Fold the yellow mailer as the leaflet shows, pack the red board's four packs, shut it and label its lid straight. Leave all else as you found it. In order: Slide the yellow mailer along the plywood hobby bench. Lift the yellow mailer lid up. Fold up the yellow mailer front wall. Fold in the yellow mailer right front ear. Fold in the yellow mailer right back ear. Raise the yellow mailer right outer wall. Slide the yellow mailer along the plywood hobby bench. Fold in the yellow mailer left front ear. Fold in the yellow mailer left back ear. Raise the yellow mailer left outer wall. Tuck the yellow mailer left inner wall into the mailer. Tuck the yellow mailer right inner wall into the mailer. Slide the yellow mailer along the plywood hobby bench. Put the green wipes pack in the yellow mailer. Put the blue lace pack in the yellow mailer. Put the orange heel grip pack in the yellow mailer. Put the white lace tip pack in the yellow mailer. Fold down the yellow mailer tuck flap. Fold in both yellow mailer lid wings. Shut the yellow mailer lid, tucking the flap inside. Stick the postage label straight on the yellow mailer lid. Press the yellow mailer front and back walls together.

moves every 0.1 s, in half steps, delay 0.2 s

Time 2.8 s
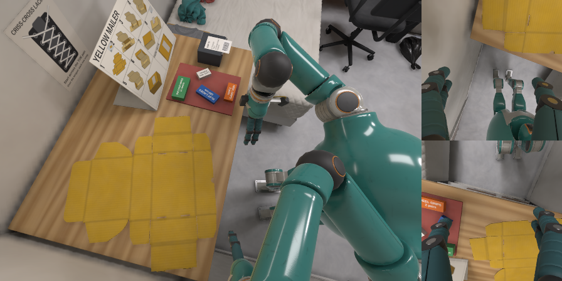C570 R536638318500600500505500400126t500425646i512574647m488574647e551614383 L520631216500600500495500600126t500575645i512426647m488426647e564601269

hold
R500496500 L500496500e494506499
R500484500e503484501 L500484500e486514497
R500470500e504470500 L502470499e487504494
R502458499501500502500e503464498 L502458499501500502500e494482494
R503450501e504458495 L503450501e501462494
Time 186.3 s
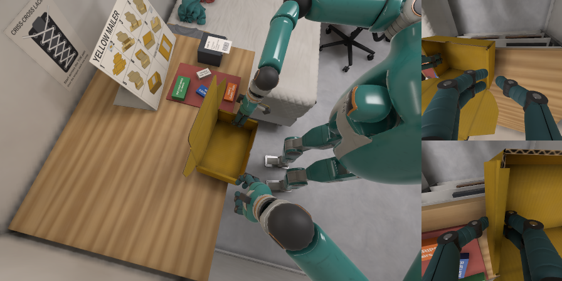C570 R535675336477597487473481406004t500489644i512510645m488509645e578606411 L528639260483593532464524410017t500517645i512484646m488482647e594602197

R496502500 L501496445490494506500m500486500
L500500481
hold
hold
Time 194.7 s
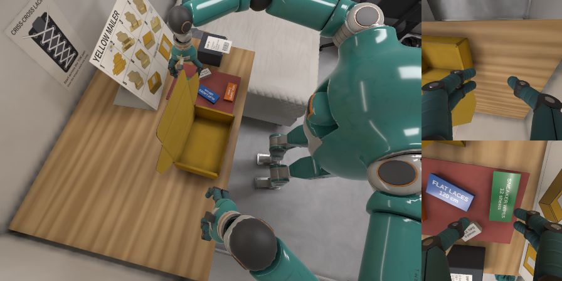C570 R482661380500600500401500511071t500456645i512543647m488544647e546606417 L505638250474594522468513406050t500534645i512467647m488467647e577604193

hold
hold
R501500502501500502500
hold
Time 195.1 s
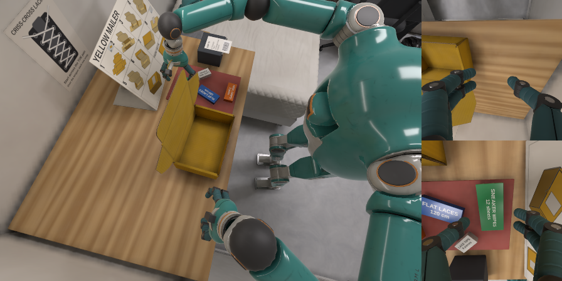C570 R476663377500600500403500523071t500456645i512543647m488544647e543607409 L505638250474594522468513406050t500534645i512467647m488467647e577604193

hold
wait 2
R500498500
hold
hold
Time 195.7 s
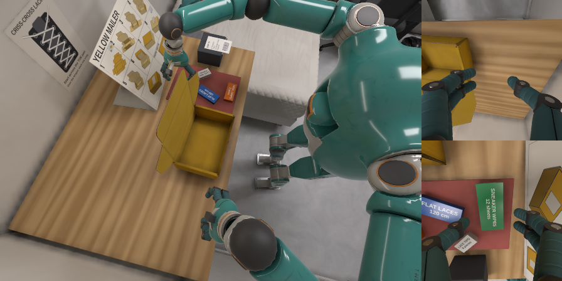C570 R476663377500600500403500523071t500456645i512543647m488544647e543607410 L505638250474594522468513406050t500534645i512467647m488467647e577604193

hold
R499536498
R497572499500498500500
R498576501
R497556502
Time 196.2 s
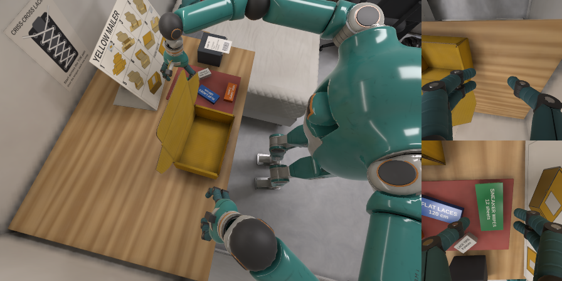C570 R476666377500600500403499523071t500456645i512543647m488544647e543608409 L505638250474594522468513406050t500534645i512467647m488467647e577604193

R500532500
hold
hold
Rt500504500i500496500m500496500
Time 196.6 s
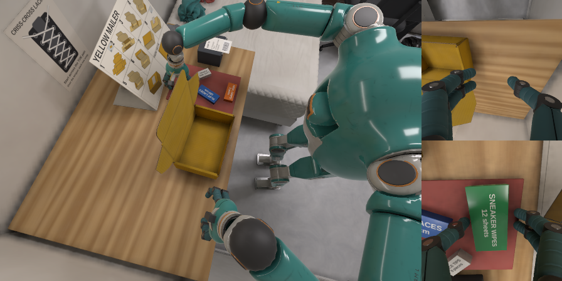C570 R475678377500600500402500522071t500456645i512543647m488544647e543615408 L505638250474594522468513406050t500534645i512467647m488467647e577604193

Rt500505500i500495500m500495500
Rt500505500i500495500m500495500
Rt500505500i500495500m500495500
Rt500505500i500495500m500495500
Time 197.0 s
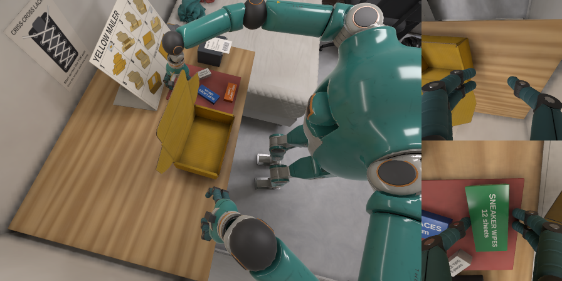C570 R475678377500600500403500522064t500459645i512540647m488540647e543615408 L505638250474594522468513406050t500534645i512467647m488467647e577604193

Rt500505500i500495500m500495500
Rt500499500i500495500m500495500
Ri500495500m500495500
R500496500i500500499m500495500
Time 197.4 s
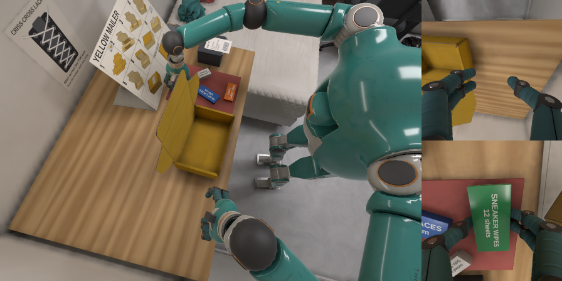C570 R475678377500600500403500522054t500464645i512535647m488535647e543615408 L505638250474594522468513406050t500534645i512467647m488467647e577604193

R499472498i500501500m500495500e498478504
R501444497i500499500m500499500
R502432499t500508499i500494499m500496499
R500436500t500515498i500489498m500491498
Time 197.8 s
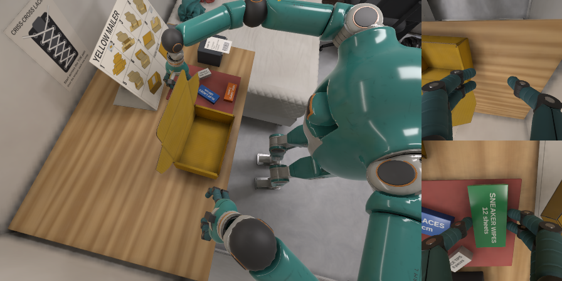C570 R475674377500600500403500522054t500461645i512533646m488531647e543613409 L505638250474594522468513406050t500534645i512467647m488467647e577604193

R500464500t500519496i500485497m500486496
R500488500t500503501i500497501m500496501
R500500500t500501502i500499502m500499502
Rt500500502i500499502m500499502
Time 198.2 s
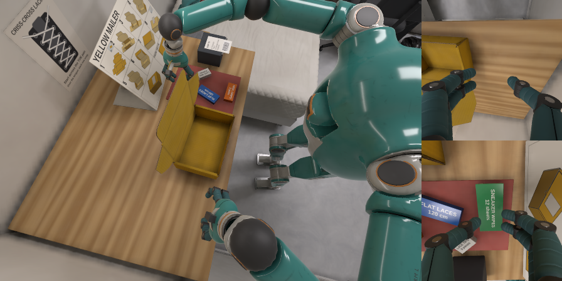C570 R475664377500600500403500522027t500477643i512521644m488520644e543607409 L505638250474594522468513406050t500534645i512467647m488467647e577604193

Rt500503501i500496501m500496501
Rt500504500i500495500m500495500
Rt500504500i500495500m500494500
Rt500505500i500495500m500494500
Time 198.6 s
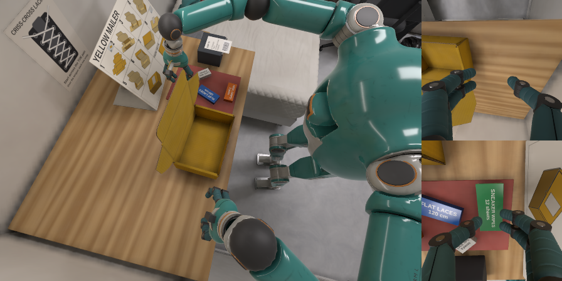C570 R475664377500600500403500522026t500477645i512520647m488519647e543607409 L505638250474594522468513406050t500534645i512467647m488467647e577604193

Rt500505500i500495500m500494500
Rt500505500i500495500m500494500
Rt500505500i500495500m500494500
Rt500505500i500495500m500494500
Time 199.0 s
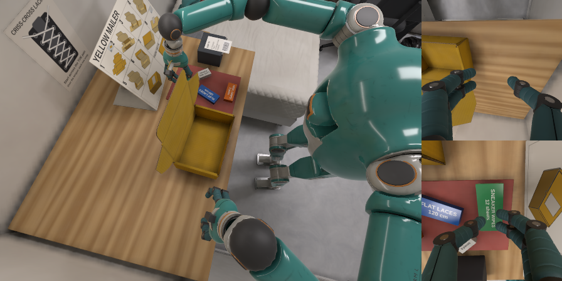C570 R475664377500600500403500522014t500482645i512514647m488512647e543607409 L505638250474594522468513406050t500534645i512467647m488467647e577604193

Rt500505500i500495500m500494500
Rt500505500i500494500
Rt500499500i500503500m500506499
Rt500493500i500509499m500512499
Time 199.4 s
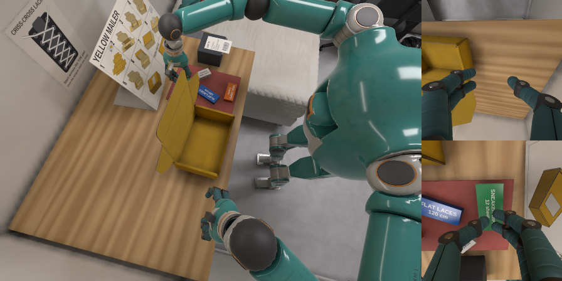C570 R475664377500600500403500522002t500488645i512509647m488506647e543607409 L505638250474594522468513406050t500534645i512467647m488467647e577604193

R500502500500502500500t500499500i500503500m500504500
R500504500t500494500i500508500m500509500
R500504500500502500500t500497500i500503500m500504500
R500504500t500489500i500511500m500512500
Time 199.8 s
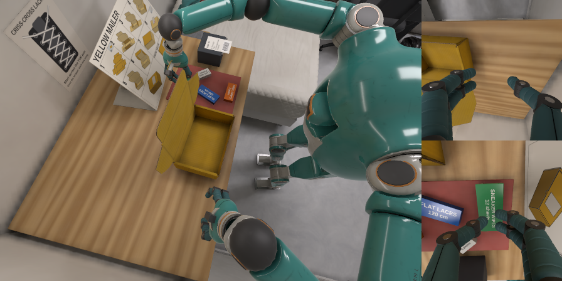C570 R475664377500600500403500523010t500486645i512513647m488512647e543607409 L505638250474594522468513406050t500534645i512467647m488467647e577604193

R502502499500502500500t500494500i500504500m500504500
R502502499t500492500i500509500m500509500
R500504500500502500500t500487500i500514500m500514500
R500530500t500479500i500522500m500522500
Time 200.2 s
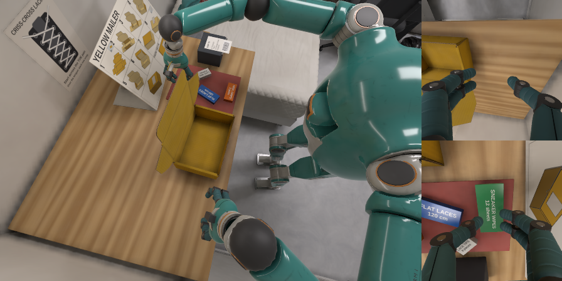C570 R475665377500600500403500524027t500477645i512521647m488521647e543607409 L505638250474594522468513406050t500534645i512467647m488467647e577604193

R500560500i500518500m500518500
R498566501
R498552501
R499530498
